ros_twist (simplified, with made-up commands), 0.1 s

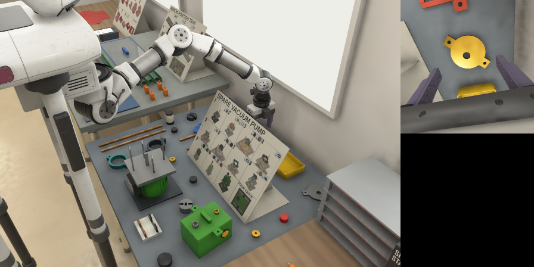R 852 -74 79, -1 0 -100, 100 -5 -1, 92. Base. Camera 33 -962 953, 41 69 -60, 84 -53 -3

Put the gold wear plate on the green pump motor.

twist: {linear: {x: -0.004, y: -0.005, z: -0.013}, angular: {x: 0.00, y: 0.00, z: 0.00}}
gripper: {position: 0.092}
cmd_vel: {linear: {x: 0.000, y: 0.000}, angular: {z: 0.00}}
